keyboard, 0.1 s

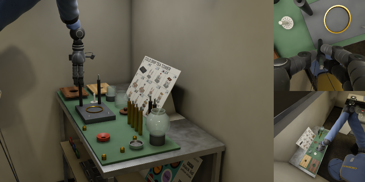R -301 468 1596, 0 100 0, 2 0 -100, 2, tips 0 -14 176, 15 12 178, -15 9 176. Base. Camera 643, 0 31 95, 100 -1 0

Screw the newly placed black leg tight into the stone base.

> d1 e10 x2
